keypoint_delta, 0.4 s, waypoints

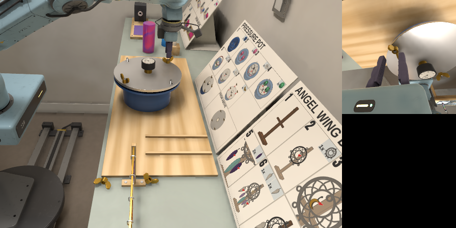R 25 389 859, 0 100 0, 11 0 -99, 30. Base. Camera 549, 5 60 79, 100 -8 0

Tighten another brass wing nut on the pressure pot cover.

R499523502500499500501499500 B500500500
